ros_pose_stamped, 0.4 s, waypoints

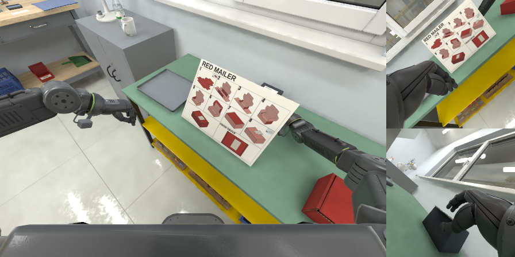R 650 -397 836, 80 26 -54, 52 17 84, 34, tips 12 16 105, 20 62 105, 6 63 106, -8 34 55, -18 32 50. L 441 217 955, -3 -13 -99, -64 76 -8, 0, tips 12 -47 100, 18 -40 105, 4 -41 105, -10 -42 102, -23 -44 92. Base. Head 0 54. Camera 126 0 1361, 58 0 -81, 0 -100 0
right_pose: {position: {x: 0.6499, y: -0.3972, z: 0.8361}, orientation: {x: 0.515, y: 0.711, z: 0.388, w: 0.280}}
right_gripper: {position: 0.0336}
right_thumb: {thumb_x: 0.0124, thumb_y: 0.0160, thumb_z: 0.1045}
right_index: {index_x: 0.0199, index_y: 0.0617, index_z: 0.1054}
right_middle: {middle_x: 0.0056, middle_y: 0.0625, middle_z: 0.1055}
right_ring: {ring_x: -0.0082, ring_y: 0.0336, ring_z: 0.0554}
right_little: {little_x: -0.0178, little_y: 0.0324, little_z: 0.0503}
left_pose: {position: {x: 0.4410, y: 0.2169, z: 0.9554}, orientation: {x: 0.341, y: -0.938, z: 0.058, w: 0.036}}
left_gripper: {position: 0.0000}
left_thumb: {thumb_x: 0.0122, thumb_y: -0.0467, thumb_z: 0.0997}
left_index: {index_x: 0.0183, index_y: -0.0396, index_z: 0.1045}
left_middle: {middle_x: 0.0039, middle_y: -0.0406, middle_z: 0.1047}
left_ring: {ring_x: -0.0101, ring_y: -0.0419, ring_z: 0.1023}
left_little: {little_x: -0.0235, little_y: -0.0439, little_z: 0.0920}
base: {forward: 0.0000, left: 0.0000, turn_left: 0.000}
head: {pan: -0.001, tilt: 0.949}

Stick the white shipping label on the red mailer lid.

right_pose: {position: {x: 0.6823, y: -0.3868, z: 0.8353}, orientation: {x: 0.517, y: 0.710, z: 0.387, w: 0.281}}
right_gripper: {position: 0.0296}
right_thumb: {thumb_x: 0.0124, thumb_y: 0.0181, thumb_z: 0.1046}
right_index: {index_x: 0.0199, index_y: 0.0607, index_z: 0.1054}
right_middle: {middle_x: 0.0056, middle_y: 0.0604, middle_z: 0.1055}
right_ring: {ring_x: -0.0082, ring_y: 0.0336, ring_z: 0.0563}
right_little: {little_x: -0.0178, little_y: 0.0334, little_z: 0.0503}
left_pose: {position: {x: 0.4411, y: 0.2171, z: 0.9553}, orientation: {x: 0.341, y: -0.937, z: 0.058, w: 0.036}}
left_thumb: {thumb_x: 0.0172, thumb_y: -0.0698, thumb_z: 0.0833}
left_index: {index_x: 0.0152, index_y: -0.0214, index_z: 0.0945}
left_middle: {middle_x: 0.0042, middle_y: -0.0311, middle_z: 0.0993}
left_ring: {ring_x: -0.0101, ring_y: -0.0427, ring_z: 0.1023}
base: {forward: 0.0001, left: 0.0002, turn_left: 0.001}
head: {pan: -0.003, tilt: 0.948}
